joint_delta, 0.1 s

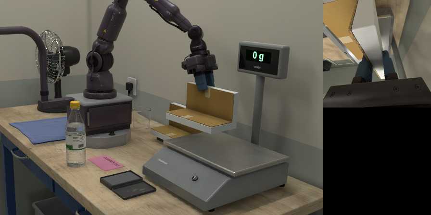R joints -25 19 5 108 -17 37 39, 390 193 264, 34 2 -94, -6 100 0, 24. Camera 1409 -736 521, -78 57 -24, 59 81 3

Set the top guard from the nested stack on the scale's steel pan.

R543575504391520523431490
